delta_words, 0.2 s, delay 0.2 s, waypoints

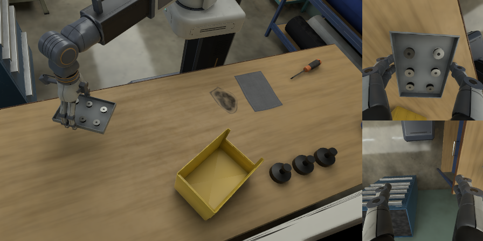R -378 435 873, 0 100 0, 35 0 -94, 126, tips 0 -75 146, 12 74 147, -12 74 147. L -238 685 456, -3 100 1, 20 0 98, 108, tips 0 64 146, 12 -62 147, -12 -62 147. Camera 1659, 10 84 53, 99 -12 0

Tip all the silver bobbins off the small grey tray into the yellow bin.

R right 1 tipaway 0 L right 84 up 30 near 57 ccw 11 tipleft 3 close 15t500461499i500531500m500531500
